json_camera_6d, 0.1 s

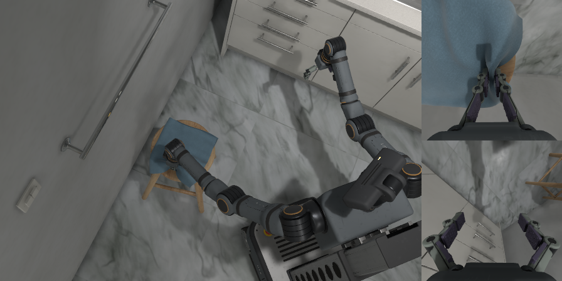R 452 -280 2115, -9 34 94, -93 31 -20, 106. L -161 109 2198, -9 34 94, -33 88 -35, 11. Camera 2584, 9 -34 -94
{"right": {"position": [0.452, -0.280, 2.115], "rotation": [0.356, 0.889, -0.289, -0.930, 0.307, -0.202], "gripper": 0.106}, "left": {"position": [-0.161, 0.109, 2.198], "rotation": [0.941, 0.336, -0.034, -0.326, 0.879, -0.347], "gripper": 0.011}}

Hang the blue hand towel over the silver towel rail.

{"right": {"position": [0.452, -0.280, 2.115], "rotation": [0.355, 0.889, -0.288, -0.930, 0.306, -0.202], "gripper": 0.106}, "left": {"position": [-0.160, 0.104, 2.183], "rotation": [0.943, 0.332, -0.034, -0.323, 0.880, -0.349], "gripper": 0.006}}
